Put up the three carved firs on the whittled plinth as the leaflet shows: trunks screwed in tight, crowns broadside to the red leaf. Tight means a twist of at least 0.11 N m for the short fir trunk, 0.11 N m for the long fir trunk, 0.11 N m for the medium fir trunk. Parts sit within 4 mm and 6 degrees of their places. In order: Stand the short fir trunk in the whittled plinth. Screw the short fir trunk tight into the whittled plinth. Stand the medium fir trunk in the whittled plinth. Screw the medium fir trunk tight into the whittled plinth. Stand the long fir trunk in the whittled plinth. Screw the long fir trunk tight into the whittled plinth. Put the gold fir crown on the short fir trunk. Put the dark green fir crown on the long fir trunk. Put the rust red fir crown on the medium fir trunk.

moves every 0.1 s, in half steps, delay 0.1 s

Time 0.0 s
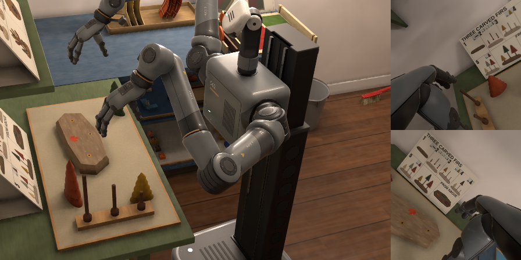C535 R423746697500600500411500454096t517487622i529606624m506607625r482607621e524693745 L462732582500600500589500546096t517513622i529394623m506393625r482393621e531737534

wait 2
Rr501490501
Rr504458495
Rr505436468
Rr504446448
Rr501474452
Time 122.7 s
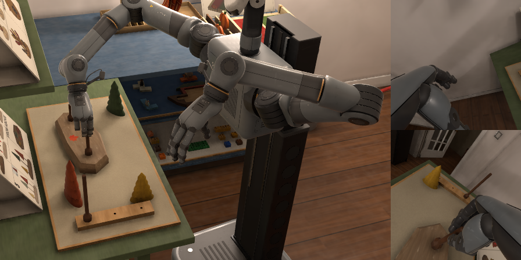C535 R428782634499600501509501400000t517536623i524555625m506550624r486542557e464709730 L512714536499600500572500569096t517513622i529394623m506393625r482393621e619689549

hold
hold
R502506498500500498500
hold
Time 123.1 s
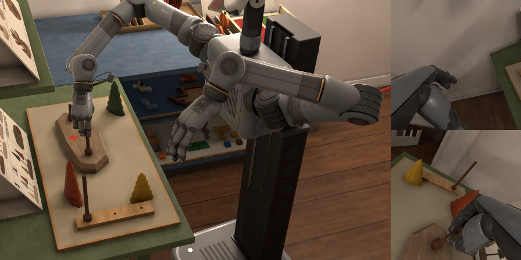C535 R428782634500600500499500400000t517536623i524555625m506550624r486542557e465708731 L511714536499600500572500569096t517513622i529394623m506393625r482393621e619689549

R502506498500498500500t503515495i499489496m500498500
R502506496502488500500t501505499i500496499m500499500
R502506494502470498500t500499500i500501500m500501500
R502508496502436498500t500499500i500501500m500502500e473516463
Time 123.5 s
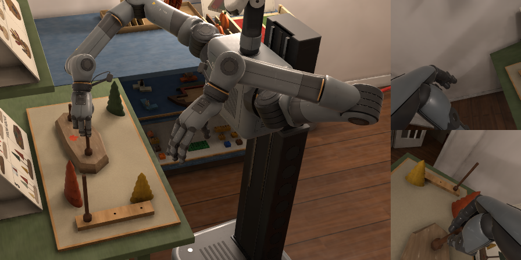C535 R428782634500600500509500400001t517534624i524555625m506549624r486542557e463709730 L511714536499600500572500569096t517513622i529394623m506393625r482393621e619689549

R504508498500406500500t499499499i500502499m500504500e462526443
R506504498500394500500t500499499i500502499m500506501
R504502500500392500500t500496500i501506500m500510501r500499501
R502500500500392498500t500494500i501507501m500514501r500499505
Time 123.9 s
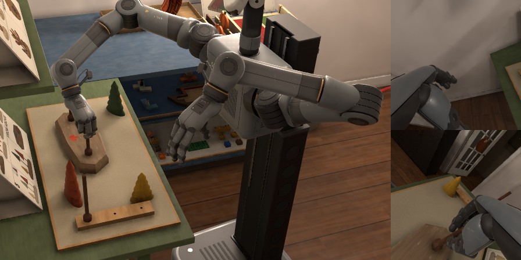C535 R428783634500600501575501434009t517531623i525559624m506555624r487542557e455715716 L511714536499600500572500569096t517513622i529394623m506393625r482393621e619689549

R502500500500390498500t500494500m500511500r500498506
R500502500500392500500t500497500m500505500r500498506
R500500500500392500500t500501500i500501500r500499505
R500500502500392500500t500503500e495486422
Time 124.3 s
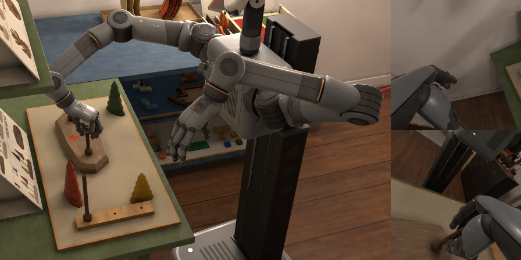C535 R429783634501600500600499510021t517526623i525564625m506565624r487540564e451717697 L511714535500600500572500569096t517513622i529394623m506393625r482393621e619689549

R500498502500392500500t500503500
R498498502502392502500r500500501
R498500500502392502500r500500501
R498500500500392500500e509450472
